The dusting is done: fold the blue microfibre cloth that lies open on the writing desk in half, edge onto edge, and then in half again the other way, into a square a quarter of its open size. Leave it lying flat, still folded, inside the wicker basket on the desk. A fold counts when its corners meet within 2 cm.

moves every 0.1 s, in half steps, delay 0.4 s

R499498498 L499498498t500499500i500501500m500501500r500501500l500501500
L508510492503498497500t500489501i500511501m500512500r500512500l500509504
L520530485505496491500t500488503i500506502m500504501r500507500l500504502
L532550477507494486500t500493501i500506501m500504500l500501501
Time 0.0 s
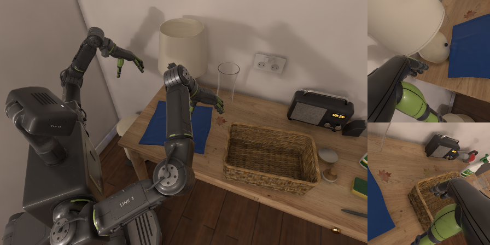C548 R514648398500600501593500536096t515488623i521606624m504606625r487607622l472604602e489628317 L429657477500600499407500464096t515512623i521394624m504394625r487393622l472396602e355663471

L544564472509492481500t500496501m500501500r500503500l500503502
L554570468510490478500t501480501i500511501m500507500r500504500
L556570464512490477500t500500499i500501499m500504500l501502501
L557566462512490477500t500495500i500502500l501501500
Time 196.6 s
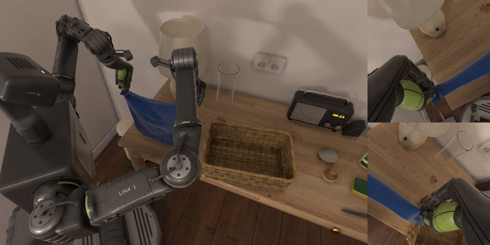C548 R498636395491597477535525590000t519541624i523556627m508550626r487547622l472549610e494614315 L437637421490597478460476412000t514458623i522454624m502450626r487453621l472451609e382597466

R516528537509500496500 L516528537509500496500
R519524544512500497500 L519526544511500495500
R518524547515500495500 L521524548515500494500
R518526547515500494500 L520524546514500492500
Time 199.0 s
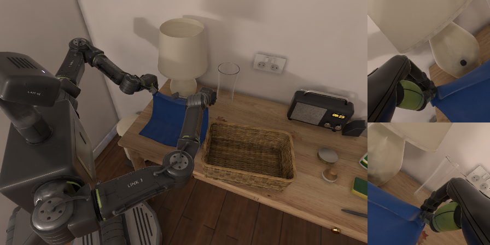C548 R519679444513593533534464587000t520542624i523556627m508550626r487547622l472549610e489643332 L459679470516593533461537416000t514458623i522454624m502450626r487453621l472451609e380626475

L499498498
R499498498
hold
hold
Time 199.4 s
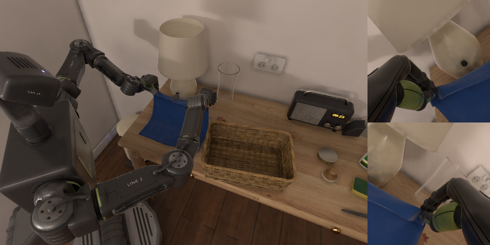C548 R520680444514593535534463586000t520542624i523556627m508550626r487547622l472549610e489643332 L459680470516593534461537416000t514458623i522454624m502450626r487453621l472451609e380626475

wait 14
R496496491498500501500 L496498491498500501500
R492498482496500502500e508484488 L492498482496500502500
R487498471493500503500e512476484 L487498471493500503500
R483500462486500504500e512476477 L484500463487500506500
R481504456481500506500e510480483 L481504458482500508500
R481510456476500510500 L481510456476500510500
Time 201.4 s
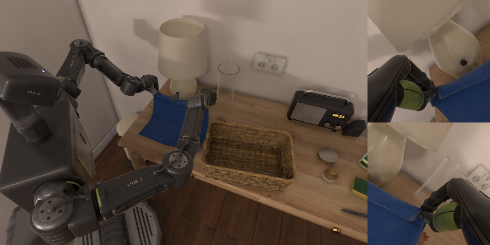C548 R519680443513593533534464587000t520542624i523556627m508551626r487547622l472549610e490641331 L458680469515593533460536415000t514458623i522454624m502450626r487453621l472451609e380626475

R481514456473500512500 L481514456473500512500
R480518459473500512500 L481518458473500514500
R480520459470500511500 L481520458472500515500
R481520458470498511500 L483520457471500513500
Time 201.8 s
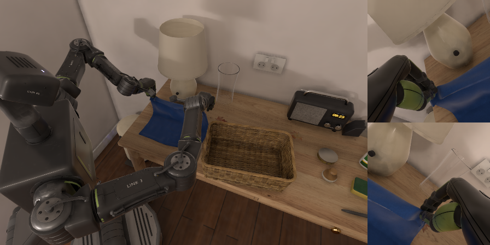C548 R515682434508598521536478591000t520541624i523556627m508551626r487547622l472549610e492637326 L455682460510597520459522412000t514458623i522454624m502450626r487453621l472451609e380625475

R483518462471498513500 L484520463471500513500
R485518467473500512500 L485518467473500512500
R488514477479500507500e491508519 L490514476480500509500
R493508484486500504500 L493508484487500506500
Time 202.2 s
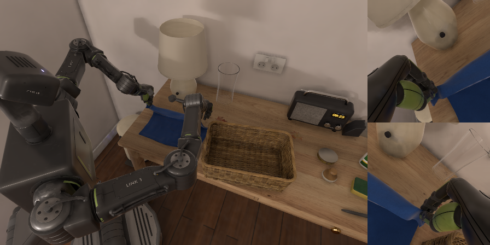C548 R511687424500600499537501593000t520541624i523556627m508550626r487547622l472549610e492635327 L450687451500600499458499409000t514458623i522454624m502450626r487453621l472451609e380625475

R495504489493500503500 L496502491
L500498496498500501500
hold
hold
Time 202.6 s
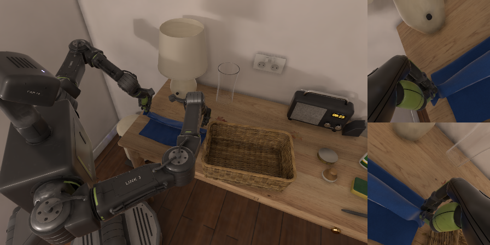C548 R509690419493598483536518592000t520541624i523556627m508550626r487547622l472549610e491636330 L448691445493598484459482411000t514457623i522454624m502450626r487453621l472451609e379626475

hold
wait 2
L497498499
hold
hold
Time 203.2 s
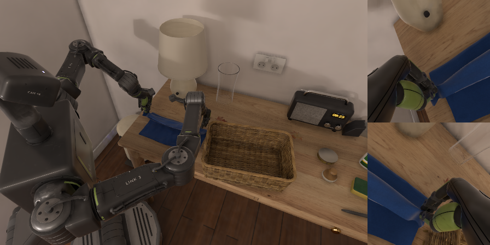C548 R508690418493598482536519591000t520541624i522556627m508550626r487547622l472549610e491636330 L448691445492598483459481411000t514457623i522454624m502450626r487453621l472451609e379626475

hold
R498502495499500498500 L497502493
R496508491 L497506488498500501500
R496514486497498497500 L495512483
R495520483493498494500 L493516479496500502500
R493526479492498492500 L491522475495500502500
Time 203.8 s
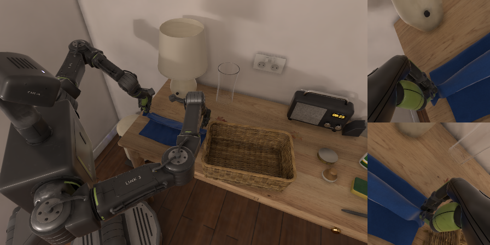C548 R508691418493598482536519591000t520541624i522556627m508550626r487547622l472549610e491636330 L448691445492598483459481411000t514457623i522454624m502450626r487453621l472451609e379627475

R494528476494498492500 L492524473
R495528474495498493500 L492526471496500502500e520498500
R493526475495498493500 L492526471
R494524476497498493500 L495526474
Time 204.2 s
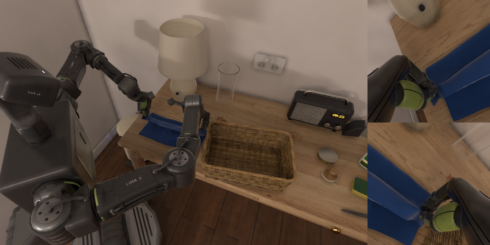C548 R507696415498597478536522591000t520541624i522556627m508550626r487547622l472549610e491636328 L446696440491597479459477412000t514457623i522454624m502450626r487453621l472451609e381627475

R495520478 L495522478
R497514484498500496500 L495516485
R498508490 L497510488
R498502495
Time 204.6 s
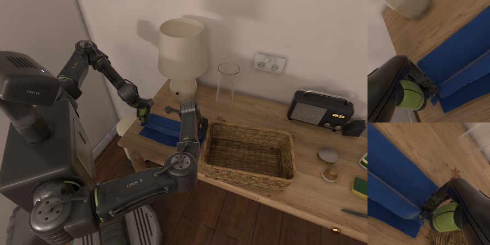C548 R507702410503597475536523591000t520541624i522556627m508550626r487547622l472549610e493638325 L445701435490597478459476412000t514457623i522454624m502450626r487453621l472451609e386628475

hold
hold
hold
hold
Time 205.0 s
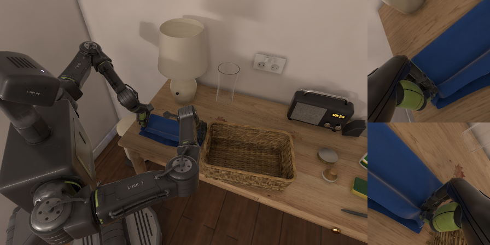C548 R506704408504596474536523591000t520541624i522556627m508550626r487547622l472549610e493638323 L445704433490597478459476412000t514457623i522454624m502450626r487453621l472451609e389629475

R499498494 L498498495
R498500490 L497500493
R498504486 L497504488
R498506486 L497508488
R497510488504500498500 L498512490504500498500
R497512493507500497500 L498514495507500497500
R498512496507500497500 L498514496509500496500
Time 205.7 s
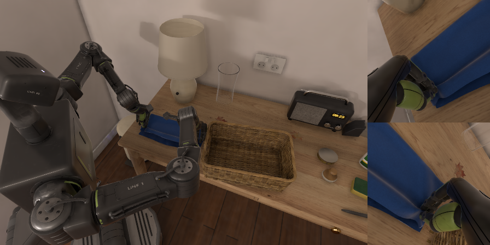C548 R506705406504597474536523591000t520541624i522556627m508550626r487547622l472549610e494638322 L444705432490597478459476412000t514457623i522454624m502450626r487453621l472451609e390629475

R499510498505500498500 L498512496509500496500
R499508498505500498500 L499508498507500497500
R499504498 L499504498
L499502498502500499500
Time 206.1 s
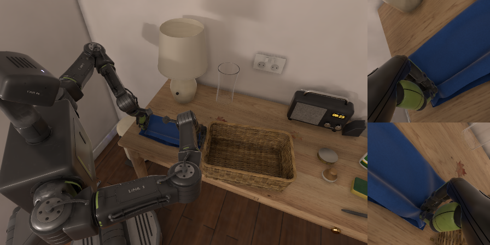C548 R506708405506597478536519591000t520541624i522556627m508550626r487547622l472549610e495640319 L444708431492598482458480411000t514457623i522454624m502450626r487453621l472451609e394630474

hold
hold
hold
R499498498502500499500t501534481i497475488m497489493r500502500l500501500 Lt506469483i497517491m503512493r500498501l500498500
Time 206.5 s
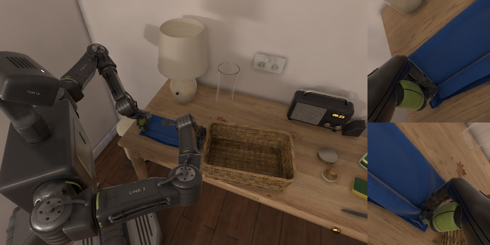C548 R506709405507598480536516592000t520541624i522556627m508550626r487547622l472549610e495641318 L444710431494599485458484411000t514457623i522454624m502450626r487453621l472451609e396631474

Rt498516492i498489495m497499498r500508500l499507500 Lt504486494i499503498m502501497r500491501l499493500
Rt496494499i499507499m498511499r499520502l499515500 Lt502507500i500485502m502489499r500487501l499482501
Rt497486501i500510499m500511499r500514500l500514500 Lt501516502i500483502m502487500r500487500l500482500
Rt496484501i499510498m499516499r501508499l501512500 Lt500520503i499482500m502486499r501492499l502493499
Ri500507499m499509500r501504499l501507499 Lt500514502i499484499r500492500l501495499
R499498498t499496501i500502500m499505501r500504500 Lt500504501i499487499
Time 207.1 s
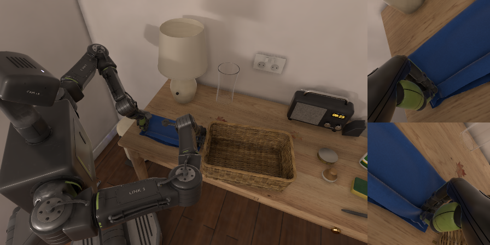C548 R506709406507598481536516592000t518541623i521557627m505552626r487551622l472553610e495641318 L444710431494599485458484411000t514456622i522451625m502447626r487448622l472447609e396631474

Rm500500501 Lt500499500i499490500l500497500
R499498498t500501500 L499498498r500499500
Lm500502500
R499494498 L499496498i500496501m500503500
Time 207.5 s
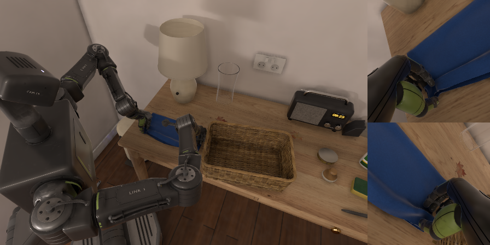C548 R506709405507598481536516592026t515526624i521567625m504567625r488565622l473568609e495641318 L444710431494599486458484411027t515474624i521434624m504431625r487435622l472433609e396631474

R499492498 L499492498i500497502m500504500
R499488498 L499490498i500498502m500505500
R499486498 L499488498
R497474497t500498500i500503500m500503500r500503500l500503500 L502476499498502501500t500514500i500484500m500488499r500486500l500488500
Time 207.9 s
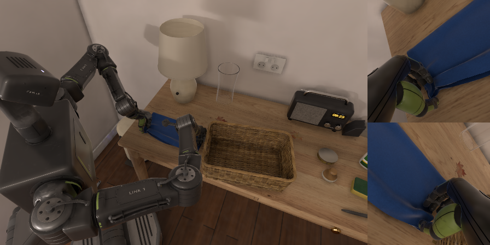C548 R506709405507598481536516592025t515527624i521567625m504567625r487567622l473569609e495641318 L444709431494599486458484411028t515473624i520430624m504430625r487433622l473431609e396631474

R493454494 L504456500495506502500t500522500i500473498m501476499r501483500l499478500
R488434492500502500500i500502500 L512446501493512503500i500473497m501474498l500481499e472472501
R483422490502506499500 L517450504493522503500i500492499m500488499r500489499
R480422485502512499500 L521460504496530502500i500505501m499499500
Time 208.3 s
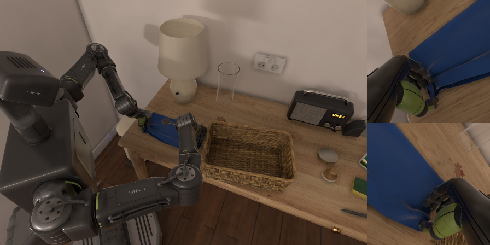C548 R506706406507598481536516592026t515526624i521567625m504567625r487568622l473569609e495639318 L445707431493599485458484411032t515475625i521426626m504431626r487430622l472429609e394630474

R478428479504518500500 L521472504500534500500i500509502m499504501
R476436476504520500500 L523482503502534499500
R476440471504520500500 L525484502501536497500
R477444468504520500500 L524486500501536497500
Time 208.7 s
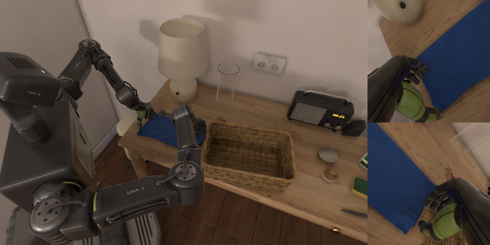C548 R503691404507598482541514590030t514525624i521569625m504570625r487570622l473572609e496631315 L448697432489598482445479419072t515494625i521406624m504409624r488413621l473413610e388626475

R480450465504522500500 L524488500503536497500
R484454463504522498500 L526490499503536497500e497494499
R490460463504520498500 L526492499501534497500e499492498
R497466464504520500500 L526494499500534496500
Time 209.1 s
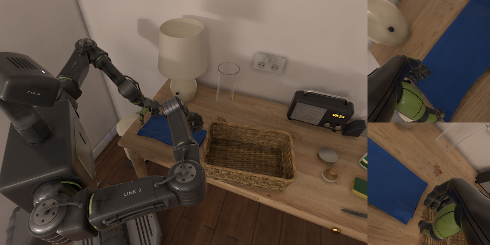C548 R497677397504599485556510582030t514525624i521569625m504570625r487570622l473572609e497623310 L454693433485598487424480439069t515495624i521412626m504412625r487411621l473413610e386625475

R504472463504520500500 L526496499501536493500
R511476460504520500500 L528498499501536493500
R518480453504520500500 L527500497500534491500
R526480445504522500500 L528500494500534489500
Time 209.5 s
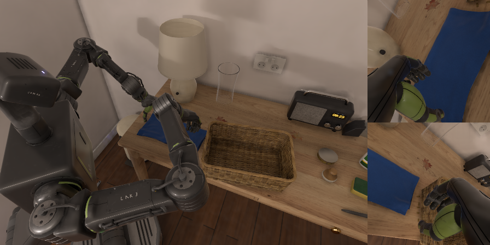C548 R496670391502599488567508574030t514525624i521569625m504570625r487570622l473572609e497618304 L459692434484598492411482458069t515495624i521412626m504412625r487411621l473413610e385624475

R531480436504522500500 L527502492501534488500
R538482428504522500500 L527502492500532489500
R544484422505520498500 L528504490499532487500
R549486417504520498500 L530506489499534487500e513498499
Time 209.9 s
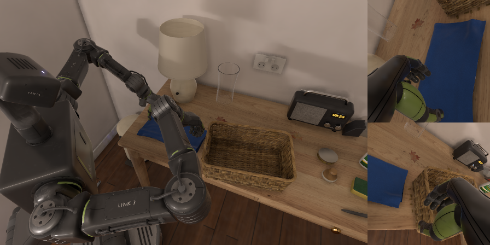C548 R500665382501600491577505563030t514525624i521569625m504570625r487570622l473572609e497616295 L465693434488599496402488483069t515495624i521412626m504412625r487411621l473413610e385625475

R552486414504520500500 L530508489500532489500
R555488412504520500500 L530508489500530491500
R557494411504518500500 L527510488500530491500
R556494419504516498500 L526508489500526489500
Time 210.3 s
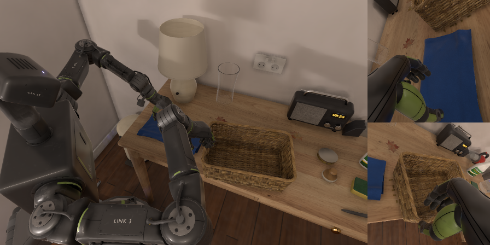C548 R509662366500600495586502550030t514525624i521569625m504570625r487570622l473572609e496616279 L472694432495600498400496508069t515495624i521412626m504412625r487411621l473413610e386626475

R552494425502516499500 L522508490500524491500
R544496437502514499500 L518508492499520494500
R533498455502508499500 L512506493500514496500
R519498474500504500500 L507502495500508496500
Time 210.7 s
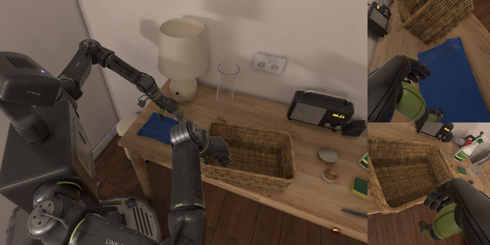C548 R521661348500600499592501538030t514525624i521569625m504570625r487570622l473572609e491619262 L479696430502600499405502530069t515495624i521412626m504412625r487411621l473413610e391626474

R507498490500502500500
R499498498
hold
hold
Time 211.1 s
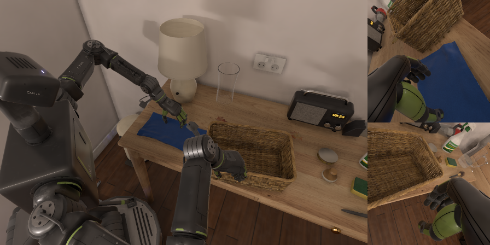C548 R529660337499600500595501531030t514525624i521569625m504570625r487570622l473572609e488621255 L482698428505600498409505540069t515495624i521412626m504412625r487411621l473413610e394627474

hold
hold
hold
R496498502
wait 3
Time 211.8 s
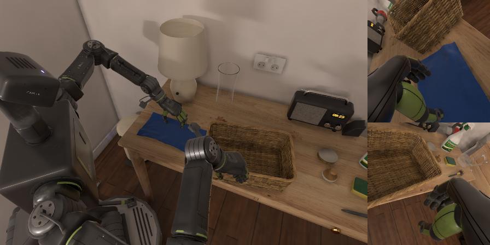C548 R529660337500600500595500531030t514525624i521569625m504570625r487570622l473572609e488621255 L482698428506600498409506540069t515495624i521412626m504412625r487411621l473413610e394627474

L497520493501502502500
L495542489502502504500
L496550491
R499498498 L498544496501500502500e520512496
Re498494501 L497532499e514506498
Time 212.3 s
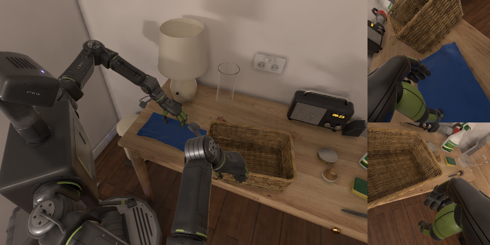C548 R529660338500600500595500531030t514525624i521569625m504570625r487570622l473572609e488621255 L482698428506600498409506541069t515495624i521412626m504412625r487411621l473413610e394627474

L498520501
L498512501
L497510499
L497506499
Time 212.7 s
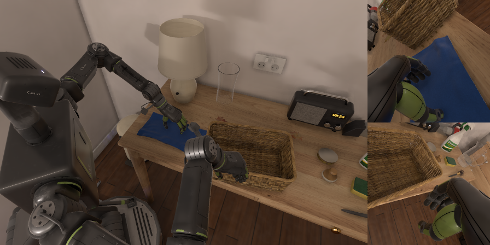C548 R529661337499600500595501531030t514525624i521569625m504570625r487570622l473572609e488621255 L481710427503600499409503541069t515495624i521412626m504412625r487411621l473413610e398630473

hold
hold
Li501500500m501500500
L498506501
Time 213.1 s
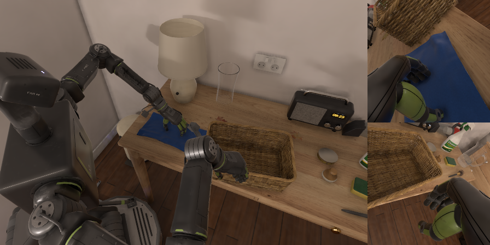C548 R529660337500600500595500531030t514525624i521569625m504570625r487570622l473572609e488620255 L481711427503600499409504541069t515495624i521412626m504412625r487411621l473413610e399631473

hold
Lt500499500i500500499
Lm500499500
Lt500498500
Lt500494500i500507500m500505500r500506500l499501499
Ll499501499
Lt500494500r500506500l499500499
Lt500494500i500506500m500505500r500505500
Lt500493500m500505500r500505500l499497498
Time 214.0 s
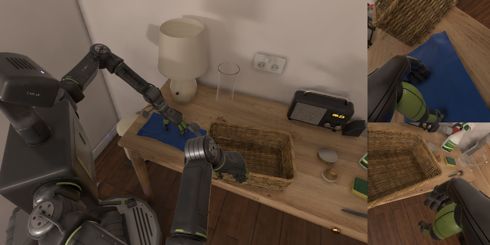C548 R529660337500600500595500531030t514525624i521569625m504570625r487570622l473572609e488620255 L482712427503600499409503541068t515495624i521413625m504413625r487413621l473414610e399631473

Li500505500r500505500l499497498
Lt500499500i500505500m500505500r500505500l499492498
Lm500505500r500504500
Li500504500r500505500
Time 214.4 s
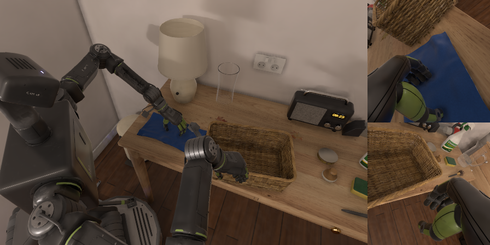C548 R529660337500600500595500531030t514525624i521569625m504570625r487570622l473572609e488620255 L482712427503600499409503541060t515493624i521420625m504418625r487419621l473417611e399631473

Li500504500m499505500r500504500
Li500504500r500504500
Li500504500m500504500r500504500
Li500504500m500505500r500504500
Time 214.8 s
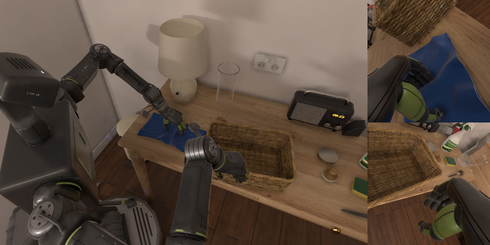C548 R529660337500600500595500531030t514525624i521569625m504570625r487570622l473572609e488620255 L482712427503600499409503541054t515493624i521424625m505424625r488425621l472411609e399631473

Li500504500r500504500
Li500504500m500504500r500504500
Li500504500m500505500r500504500
Li500504500r500504500
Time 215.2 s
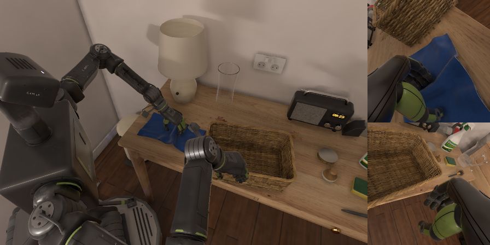C548 R529660337500600500595500531030t514525624i521569625m504570625r487570622l473572609e488620255 L482712427503600499409503541050t515493624i521428625m504428625r488430621l472410609e399631473

Li500504500m500505500r500504500
Li500504500m500505500r500504500
Li500504500m500505500r500504500
Li500505500m500505500r500504500
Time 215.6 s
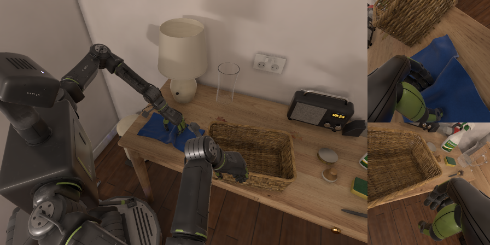C548 R529660337500600500595500531030t514525624i521569625m504570625r487570622l473572609e488620255 L482711427503600499409503541045t515493624i521433625m504433625r488435621l472410609e399631473

Li500505500m500505500r500504500
Li500505500m500505500r500504500
Li500505500m500505500r500504500
Li500505500m500505500r500504500
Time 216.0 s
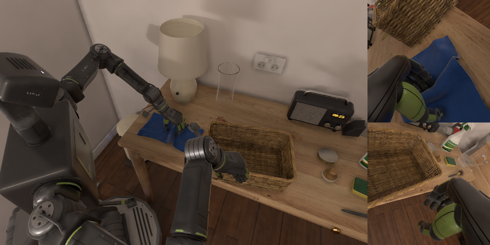C548 R529660337500600500595500531030t514525624i521569625m504570625r487570622l473572609e488620255 L482711427503600499409503541041t515493624i521437625m504438625r488440621l472410609e399631473

Li500505500m500505500r500504500
Li500506500m500505500r500505500
Li500506500m500505500r500505500
Li500506499m500506500r500505500
